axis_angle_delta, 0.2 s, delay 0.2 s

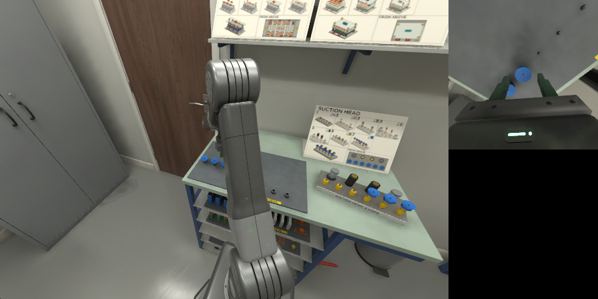R 512 259 951, 0 0 -100, -68 -74 0, 60. Base. Camera -88 32 1533, 73 28 -63, 36 -93 0

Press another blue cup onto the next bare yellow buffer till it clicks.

position: 0.0 0.0 -0.3; rotation: -0.71 0.34 -0.61 0.3
base: 0.0 0.0 0.0
